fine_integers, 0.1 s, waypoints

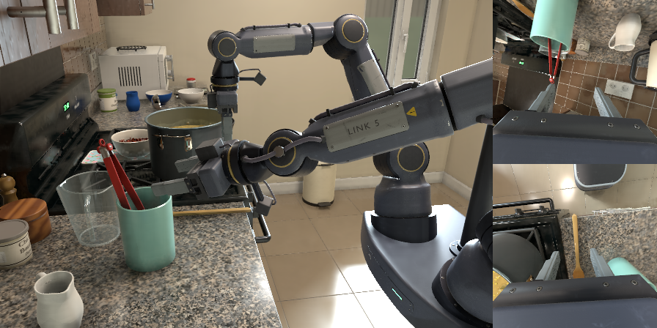R 501 -283 221, -1 0 -100, 2 100 0, 55. L 630 47 260, 81 -49 -32, 48 87 -13, 70. Camera 597 687 539, -14 -92 -38, -99 15 0
50096,-28277,22098,-273,-31318,-64,5470,63039,4676,26009,3937,18856,-4603,7034

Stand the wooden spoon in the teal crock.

53059,-28737,19098,-7,-31404,-11,5470,61514,7936,27009,3926,18859,-4634,7034
